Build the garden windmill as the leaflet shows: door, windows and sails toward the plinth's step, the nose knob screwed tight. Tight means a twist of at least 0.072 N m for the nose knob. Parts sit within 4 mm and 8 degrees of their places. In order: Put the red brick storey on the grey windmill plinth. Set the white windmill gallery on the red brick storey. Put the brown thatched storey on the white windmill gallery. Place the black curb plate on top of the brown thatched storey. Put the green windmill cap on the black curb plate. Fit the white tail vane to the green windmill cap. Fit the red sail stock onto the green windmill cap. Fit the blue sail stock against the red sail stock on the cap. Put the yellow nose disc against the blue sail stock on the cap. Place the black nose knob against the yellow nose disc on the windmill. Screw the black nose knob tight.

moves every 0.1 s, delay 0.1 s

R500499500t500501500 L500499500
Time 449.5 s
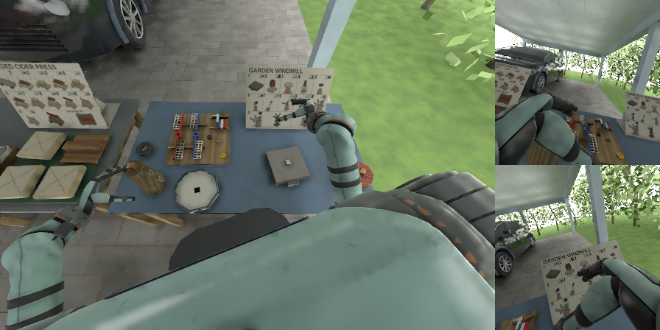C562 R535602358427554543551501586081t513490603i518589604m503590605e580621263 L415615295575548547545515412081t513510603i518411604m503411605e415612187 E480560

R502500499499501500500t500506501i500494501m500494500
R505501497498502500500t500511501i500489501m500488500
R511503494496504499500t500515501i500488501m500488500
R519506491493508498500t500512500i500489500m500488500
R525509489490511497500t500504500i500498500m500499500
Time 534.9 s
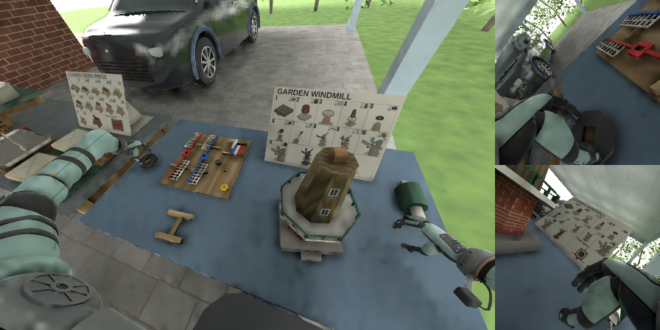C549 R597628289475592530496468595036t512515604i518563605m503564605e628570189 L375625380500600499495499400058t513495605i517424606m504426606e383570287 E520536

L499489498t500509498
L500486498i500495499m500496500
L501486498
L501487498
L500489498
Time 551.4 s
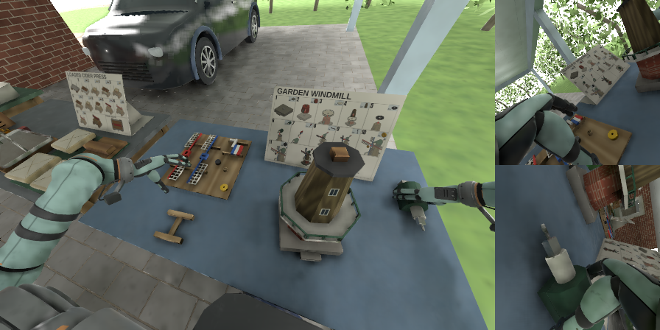C549 R628633320514591538405501532078t513494604i518585606m503585605e623578231 L440596326540591508439533428081t513511603i518411604m504410605e377589247 E520536

hold
Rt500504500i500498500m500497500
Rt500506500i500496500m500495500
Rm500495500
Rt500505500i500497500m500495500
Rt500505500i500496500m500495500
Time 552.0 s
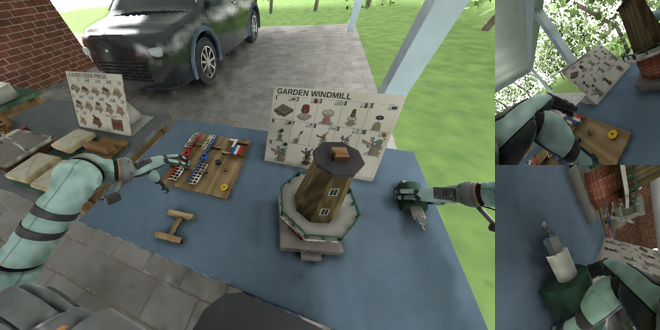C549 R629633320514591538405501532068t513499604i518581606m503580605e623579232 L440596326540591508439533428081t513511603i518411604m504410605e377590247 E520536

Rt500505500m500495500
Rt500505500i500497500m500495500
Rt500505500i500497500m500495500
Rt500505500i500497500m500495500
Rt500505500i500497500m500499500
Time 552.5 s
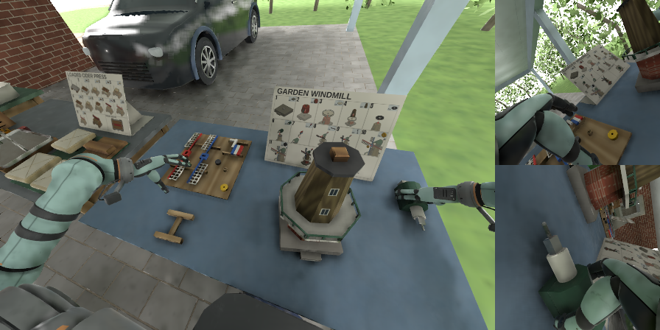C549 R629633320514591538405501532056t513506604i518576606m503574605e623579232 L440596326540591508439533428081t513511603i518411604m504410605e377590247 E520536

Rt499500500i500497500m500501500
Rt500499500i500497500
Ri500497500
R499497499t500505500i500499500m500498500
R499494499t500511500i500495500m500496500
R499490499t501518498i500491499m500494499
R500487499i499490499m500494499 L500498499
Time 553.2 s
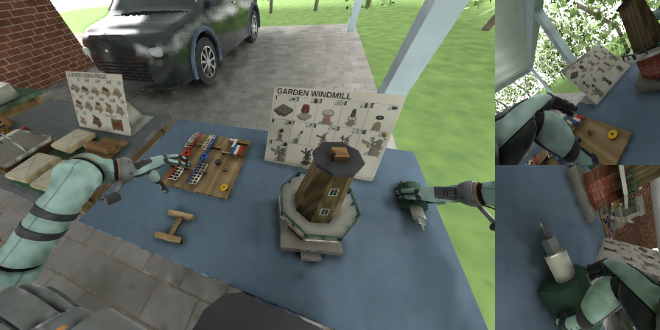C549 R628632320514591538405501533052t513508605i518573606m503573605e623578231 L440596326540591508439533428081t513511603i518411604m504410605e377589247 E520536

R500485499t500517498i499489499m500493499
R500485499
R500488499
R500492499
R500495499
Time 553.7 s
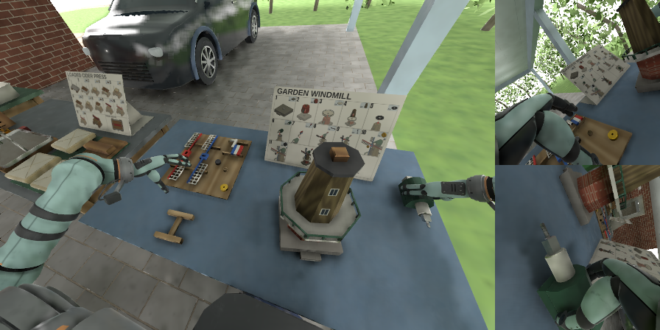C549 R629626320514591538405501532051t513509605i517573605m503573605e625575231 L440596326540591508439533428081t513511603i518411604m504410605e377589247 E520536

hold
hold
R498492498e502494500
R495485496500499500500
R491476493500498500500
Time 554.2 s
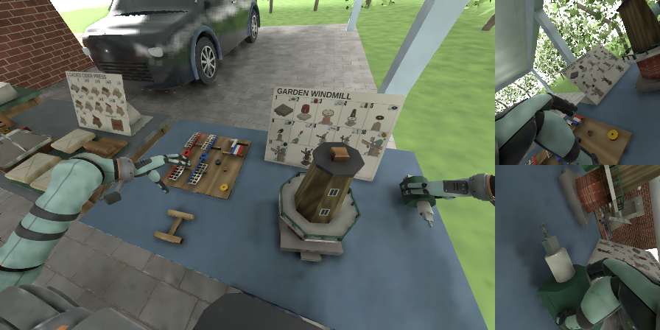C549 R628624320514591538405501532051t513509605i517573605m503573605e625574230 L440596326540591508439533428081t513511603i518411604m504410605e377589247 E520536

R489466490500498500500
R486457487500497501500
R484452486500497501500
R481452488500497500500
R478453491500496500500
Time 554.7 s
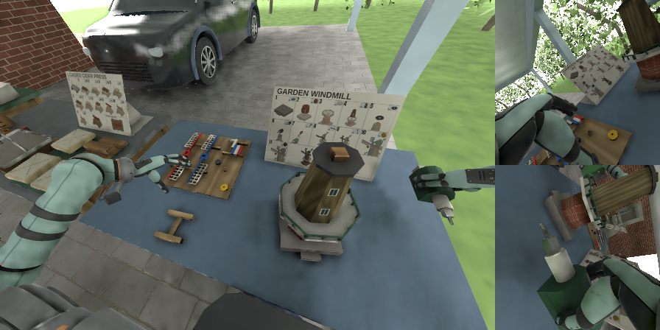C549 R621603315513591539404501528051t513509605i517573605m503573605e630564223 L440596326540591508439533428081t513511603i518411604m504410605e377590247 E520536

R473456492500496501500
R467460493499497501500e502478499 L500499499
R463462493500497501500e501480502
R461463493500496501500
R460463493500496500500
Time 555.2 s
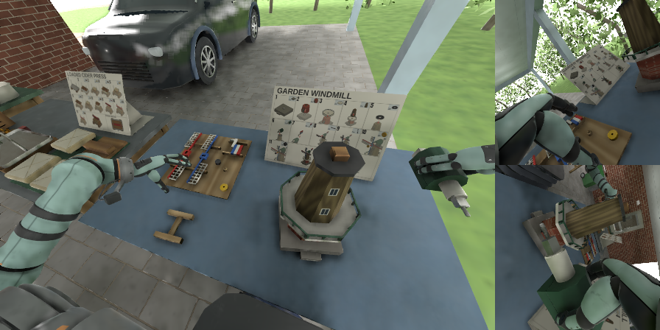C549 R604581311510591540402501522051t513509605i517572605m503573605e631552221 L440596326540591508439533428081t513511603i518411604m504410605e377589247 E520536

R460463494500497500500
R461463495500497501500
R462463495500496501500
R463463494500496501500
R464463494500497501500
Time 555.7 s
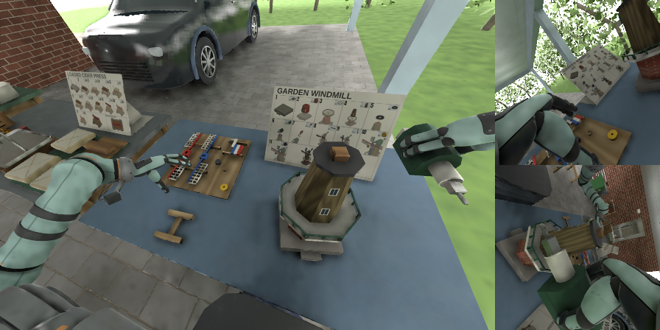C549 R582562308508591540401502516051t513509605i517572605m503573605e630544227 L440596326540591508439533428081t513511603i518411604m504410605e377589247 E520536

R463463494500497500500
R461463493500497500500
R458470493500498501500t499517498i500489500
R455478493500498501500
R454487493
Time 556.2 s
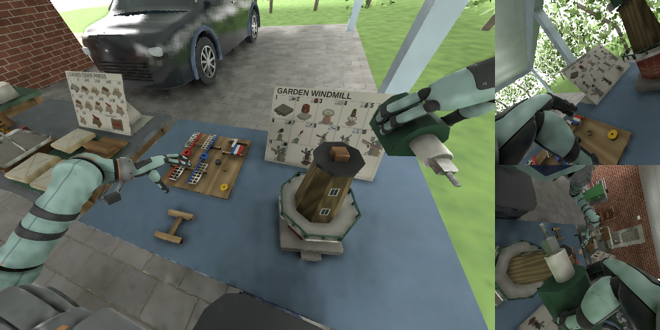C549 R563545305506591540401502511051t513509605i517572605m503573605e625534239 L440596326540591508439533428081t513511603i518411604m504410605e377589247 E520536

R456495492
R464500493
R475504495501499501500
R487505497
R496504498
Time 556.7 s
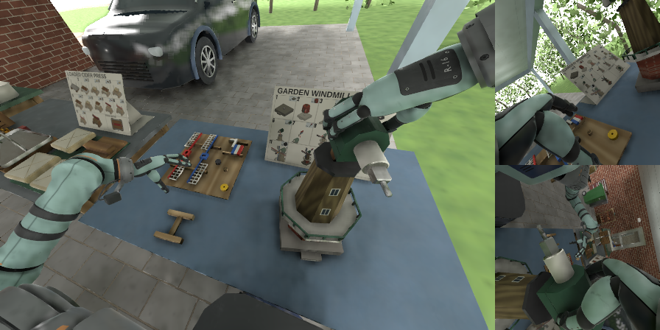C549 R541544302505591540400502510051t512509605i518572606m503573605e618530250 L440596326540591508439533428081t513511603i518411604m504410605e377589247 E520536

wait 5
R501498498
hold
R501498498
hold
Rt501517498
hold
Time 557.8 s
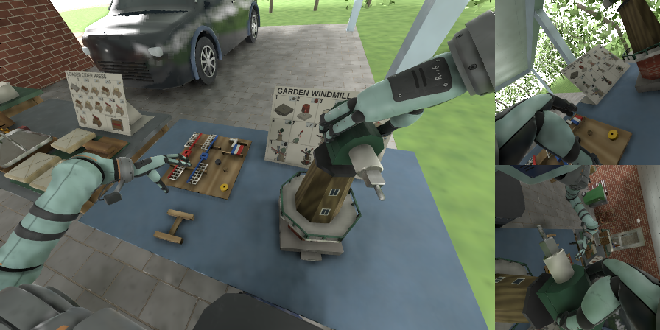C549 R540545302505591541400501510051t512509605i518572606m503573605e617531251 L440596326540591508439533428081t513511603i518411604m504410605e377589247 E520536

R501500498499500500500
R501502498498501500500
R501503499498501500500
R501503499498501500500
R501503498498501500500
R501503498
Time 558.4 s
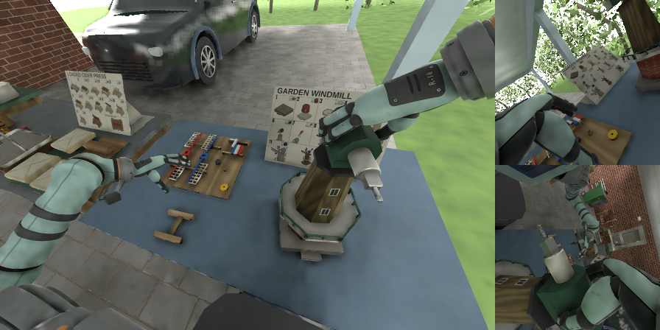C549 R541547302506593537401501511051t512509605i518572606m503573605e617531251 L440596326540591508439533428081t513511603i518411604m504410605e377589247 E520536

R500503498
R500504498
R501505499
R502504499t502517498
R501503498
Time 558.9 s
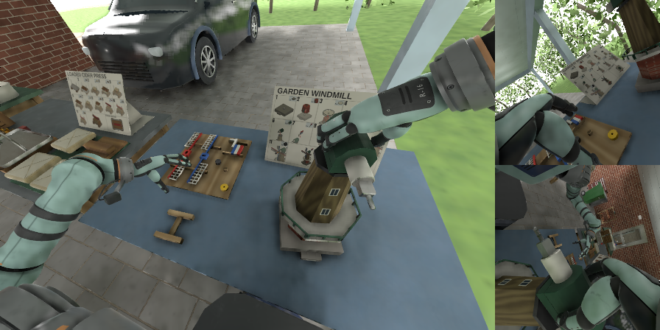C549 R541550302506593536401502511051t512509605i518572606m503573605e618533251 L440596326540591508439533428081t513511603i518411604m504410605e377589247 E520536

R501503498
R501502498
R501498498
hold
hold
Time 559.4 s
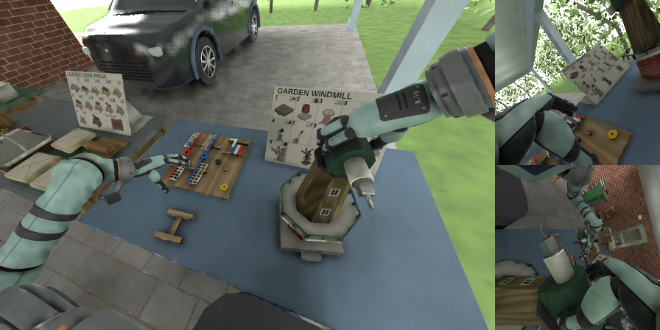C549 R541552302506593537401501511051t512509605i517572606m503573605e618534251 L440596326540591508439533428081t513511603i518411604m504410605e377589247 E520536

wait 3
Rt502516498
Rt501508500i500495500m500497500
Rt500499500i500501500m500501500
R501499498
Rt500499500i500502500m500502500
Rt500498500i500502500m500502500
Rt500497500i500503500m500503500
Rt500490500i500509500m500508500
Rt500488500i500510500m500510500
Ri500506500m500507500
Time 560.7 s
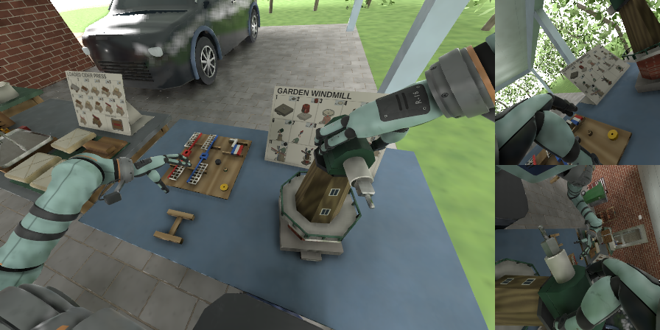C549 R541552302506593536401502511061t512504605i517578606m503578605e618534251 L440596326540591508439533428081t513511603i518411604m504410605e377589247 E520536

hold
hold
Rm501500500
R500496497
R500492496
R499484493
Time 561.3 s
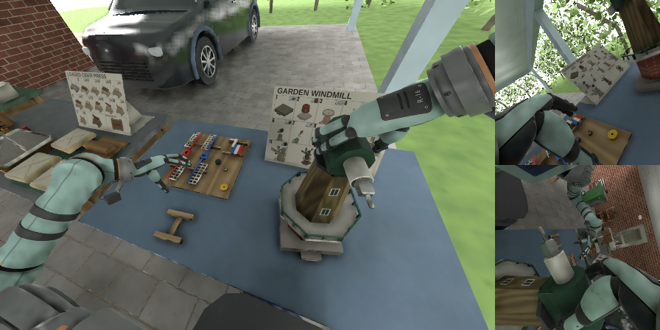C549 R541551302506593536401502511078t512494605i517584606m503585605e618534251 L440596326540591508439533428081t513511603i518411604m504410605e377589247 E520536

R498475489
R496466484
R495459481
R494456479
R494455477
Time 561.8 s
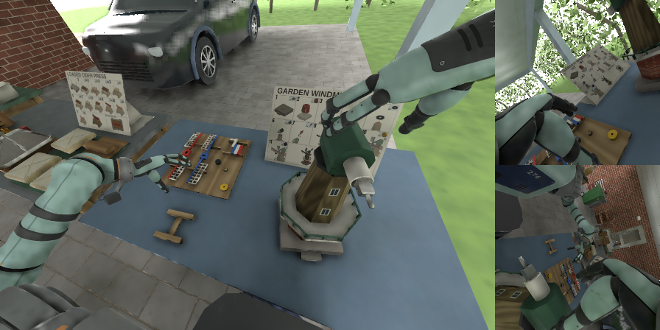C549 R539534294506593537401502511078t512494605i517584606m504585605e617524249 L440596326540591508439533428081t513511603i518411604m504410605e377589247 E520536

R494458477
R493464479
R495472484
R497482490
R499490494
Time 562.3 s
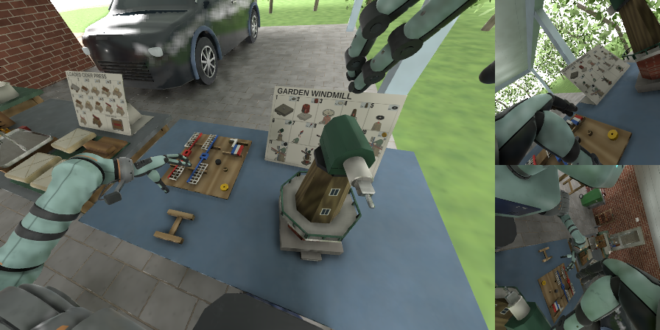C549 R535515284506593537401502511078t512494605i517584606m504585605e612511246 L440596326540591508439533428081t513511603i518411604m504410605e377589247 E520536

hold
hold
hold
B500505506
B498517521
B496531538
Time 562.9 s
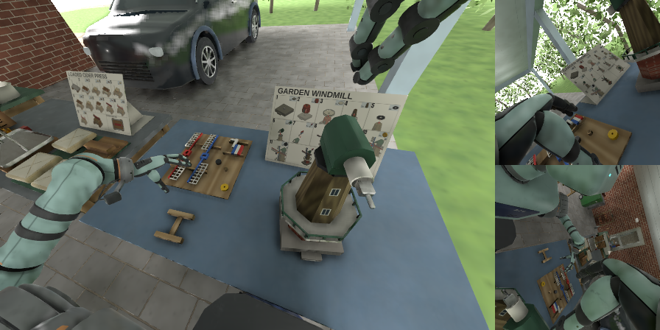C549 R535514283505593537401501511078t512494605i517584606m504585605e610509246 L440595326540591508439533428081t513511603i518411604m504410605e376589247 E520536

B495542550
B495548556
B495545554
B496536544
B498523527
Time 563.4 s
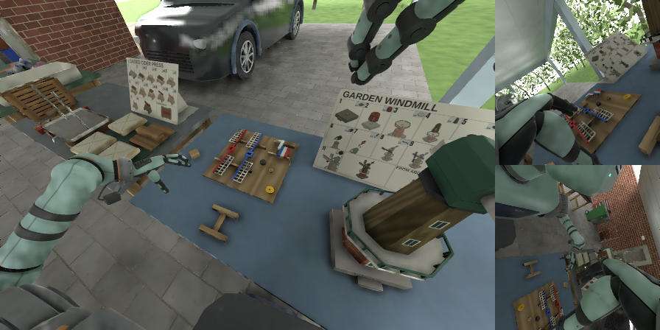C549 R535513283506593536401502511078t512494605i517584606m504585605e613509244 L441596326541591507440533427081t513511603i518411604m504410605e379589245 E520536

B499511513
B501513517
B504525532
B505535544
B505537546
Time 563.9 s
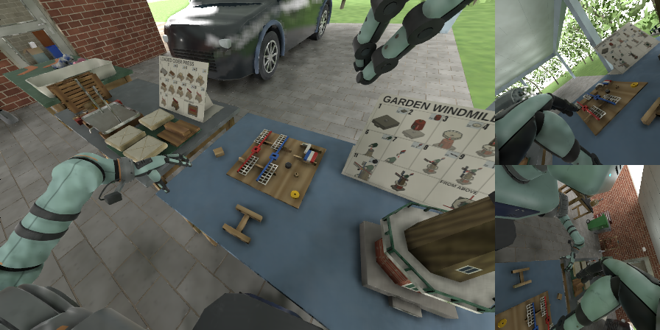C549 R535514284504593537401500511078t512494605i517584606m504585605e608510247 L439594327539592508439532428081t513511603i518411604m504410605e374590249 E520536

B504529536
B502515519
B502509513
B506516523
B510528539
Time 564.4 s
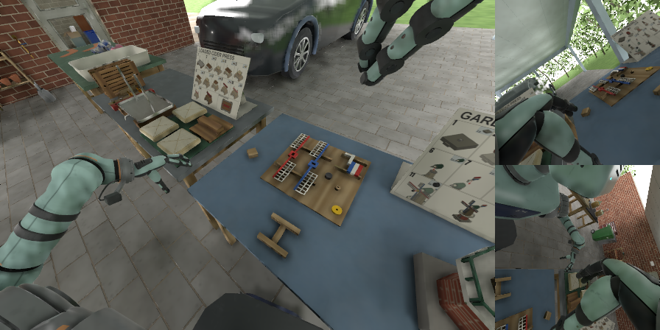C549 R536513282506593537401502511078t512494605i517584606m504585605e614510244 L442595326540591508439533428081t513511603i518411604m504410605e378589247 E520536

B513538552
B515542557
B514539553
B510530541
B506518525
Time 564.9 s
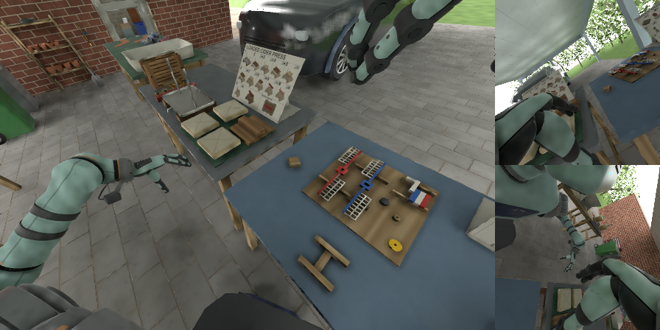C549 R535514283506593536401503511078t512494605i517584606m504585605e614509243 L441597325541591507440533427081t513511603i518411604m504410605e379589244 E520536

B504508513
B509510518
B517519534
B522525544
B523526545
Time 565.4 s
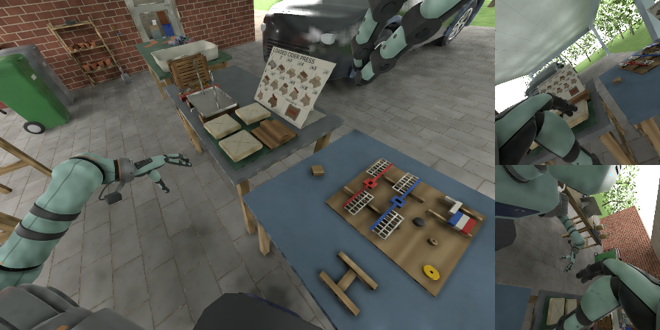C548 R535514284505593537401501511078t512494605i517584606m504585605e609510248 L440595328539592509439533428081t513511603i518411604m504410605e375590250 E520536

B518520535
B508510517
hold
hold
hold
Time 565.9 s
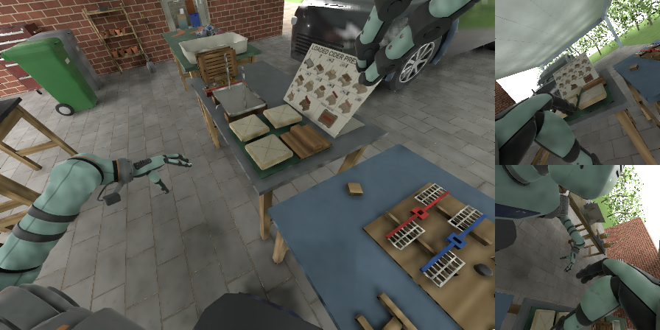C549 R536513282506593537401502511078t512494605i517584606m504585605e613509243 L441596325540591508439533428081t513511603i518411604m504410605e378589245 E520536

hold
hold
hold
hold
hold
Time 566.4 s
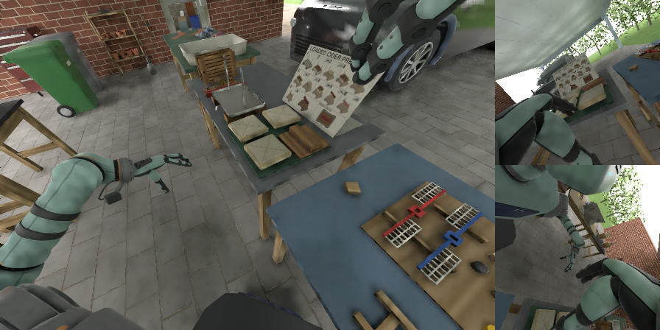C549 R535514283506593536401502511078t512494605i517584606m504585605e612509245 L440596326540591508439533428081t513511603i518411604m504410605e378589246 E520536

hold
E499499
E487499
E463500
E431500
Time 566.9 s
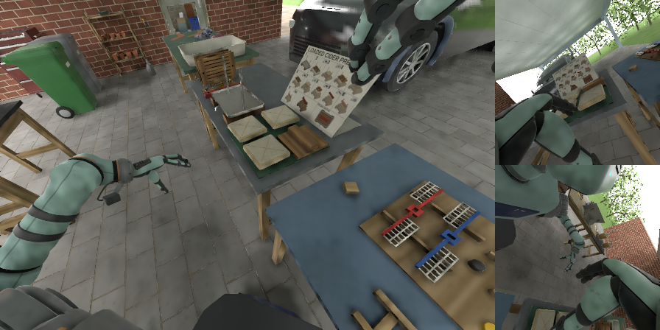C549 R534514284505593536401502510078t512494605i517584606m504585605e611509247 L439596325540591508440533427081t513511603i518411604m504410605e377589245 E519536

E400500
E374500
E357500
E350500
E353500
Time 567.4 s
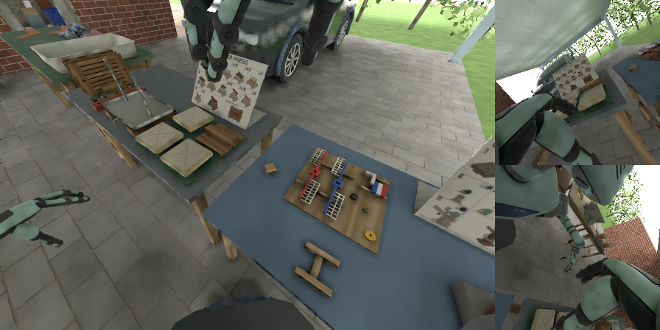C549 R503513293486593534409502458078t512494605i517584606m504585605e588509300 L400595280530591527486533407081t513511603i518411604m504410605e387589180 E488536

E367500
E389500
E420500
E454500
hold
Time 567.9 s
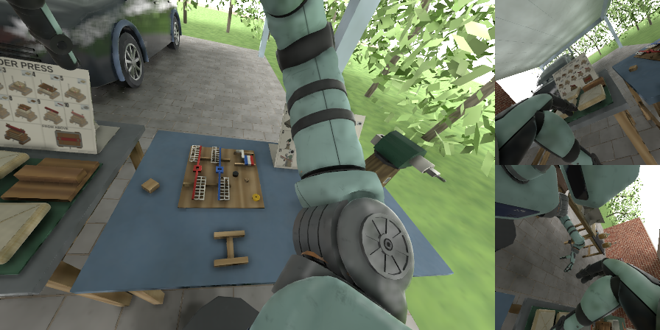C544 R463515279468593518456502410078t512494605i517584606m504585605e525510339 L391597204506591540548533419081t513511603i518411604m504410605e445590118 E448536

hold
hold
hold
hold
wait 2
R500498503
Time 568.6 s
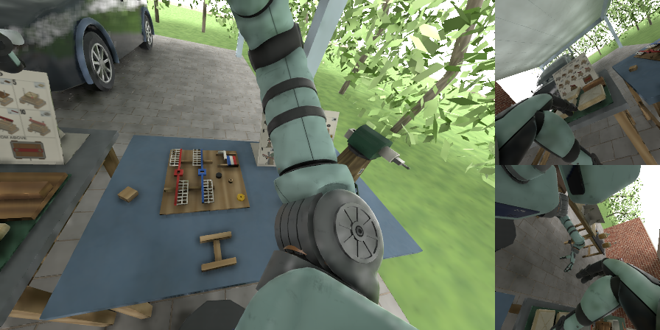C543 R460515276466593515463502407078t512494605i517584606m504585605e517510340 L394597196503591541554533422081t513511603i518411604m504410605e454591114 E444536

R495498510498501501500
R490498520495502502500e498516508
R485498532494504503500e498523511
R480501544493506503500e500529513
R478506556491508503500e501534514
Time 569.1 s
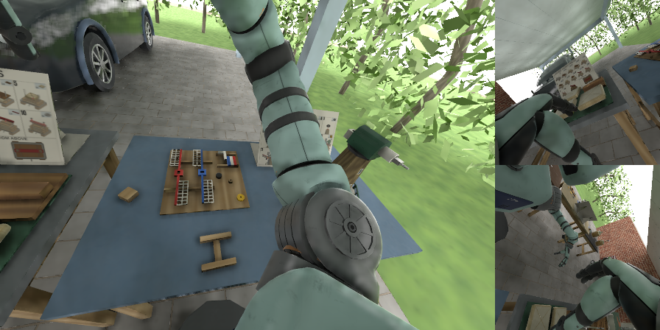C543 R454515287464593510459493409078t512494605i517584606m504585605e516517343 L394597196503591541554533422081t513511603i518411604m504410605e454591115 E444536

R478513569491510503500e507541515
R482523581491513502500e510543514
R489535590492516500500e516546513
R498548598493518499500e520549510
R511559602493519497500e524548507
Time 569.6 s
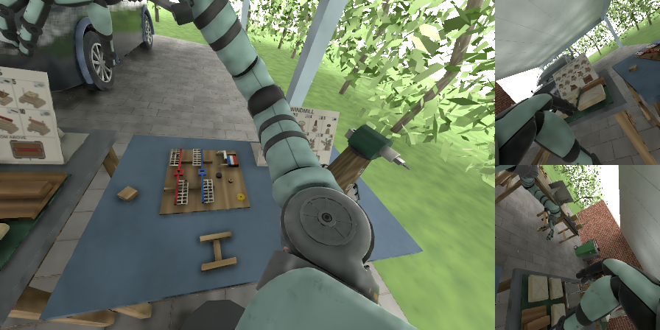C543 R444528329463593501439477424078t512494605i517584606m504585605e522539351 L394597196503591541554533422081t513511603i518411604m504410605e454590114 E444536

R526569601494520494500e530544504
R541577594496520491500e533542500
R555579584497520489500e535534498
R565577572498519488500e536529495
R572573559498517487500e534525493
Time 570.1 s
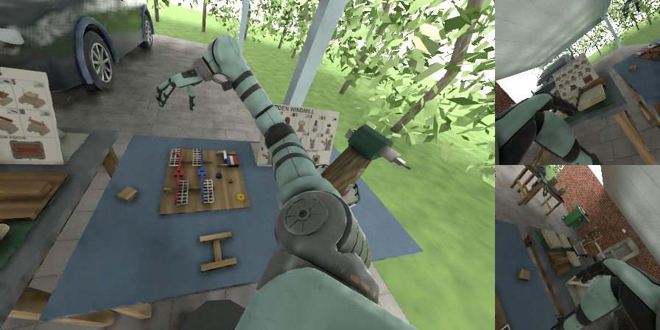C543 R461565376474597502416478451078t512494605i517584606m504585605e539563352 L394597196503591541554533422081t513511603i518411604m504410605e454590114 E444536

R573564545498514487500e531519492
R569553532499512487500e527513493
R560541522499510489500e523509493
R547529514499507491500e516505495
R532518507500504494500e510503497
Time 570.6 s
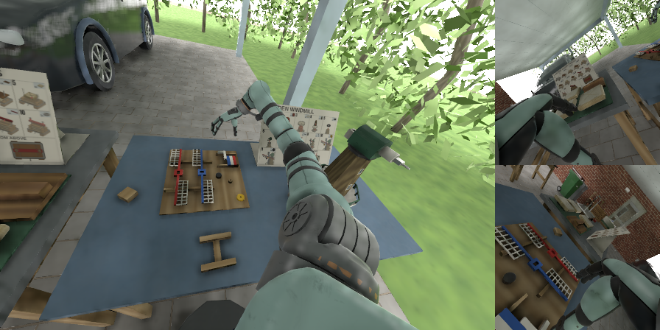C543 R501600400497600500403497476078t512494605i517584606m504585605e556573348 L394597196503591541554533422081t513511603i518411604m504410605e453591114 E444536

R515507502500502497500e504502498
R505501500500501498500
hold
hold
hold
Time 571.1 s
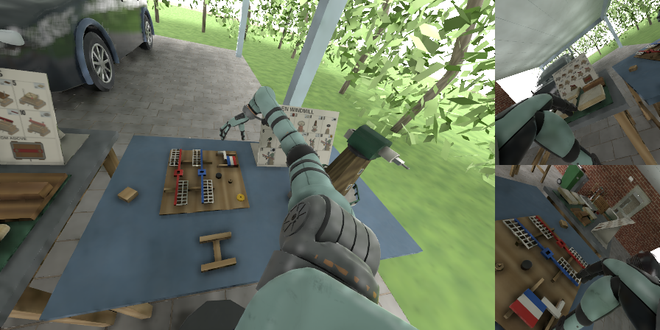C543 R508604402502600500402502479078t512494605i517584606m504585605e559574347 L393597196503591541554533422081t513511603i518411604m504410605e453591114 E444536

hold
hold
R499498498
hold
R500498498
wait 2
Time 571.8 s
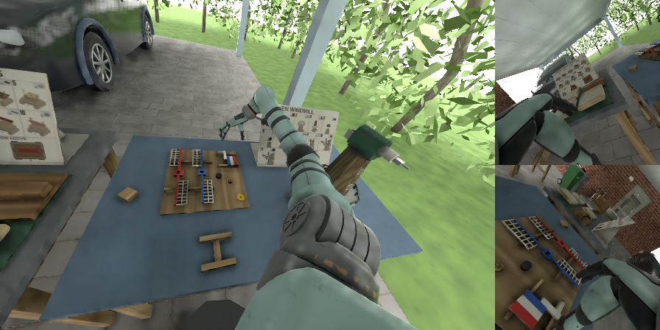C543 R507604401502600500402502479078t512494605i517584606m504585605e559574347 L393597196503591541554533422081t513511603i518411604m504410605e453591114 E444536

R500502499
R500507499
R501514499
R501520499
R501522499
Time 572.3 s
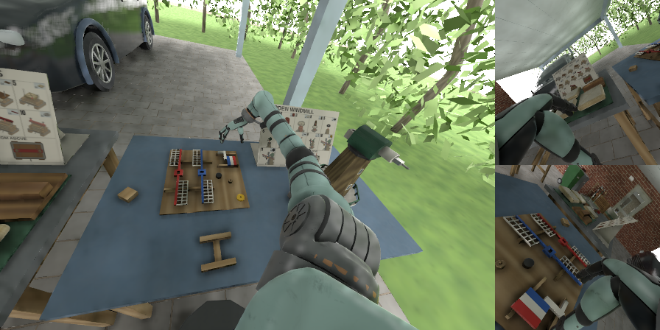C543 R507609401502600500402502479078t512494605i517584606m504585605e559576346 L393597196503591541554533422081t513511603i518411604m504410605e453591114 E444536

R501521500
R500516499
R500509499501500500500
R500503499
hold
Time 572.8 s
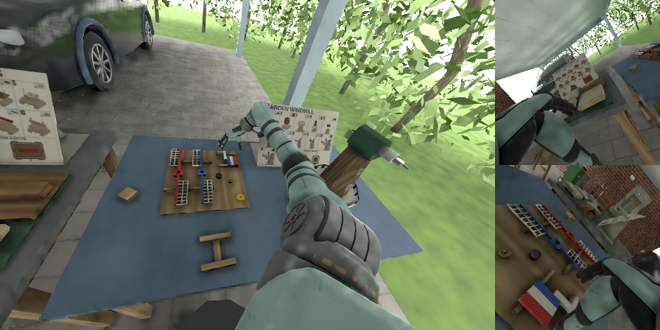C543 R507619402501600501402502479078t512494605i517584606m504585605e558581345 L393597196503591541554533422081t513511603i518411604m504410605e453591114 E444536

hold
R501502499i500501500
R501508500
R500515499
R500521498
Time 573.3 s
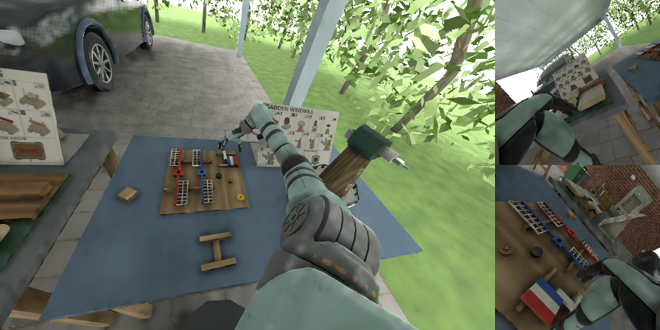C543 R507622402502600501402502479078t512494605i518585605m504585605e557582345 L393597196503591541554533422081t513511603i518411604m504410605e453591114 E444536

R501523499
R500519499
R500512499500500500500
R501506499
hold
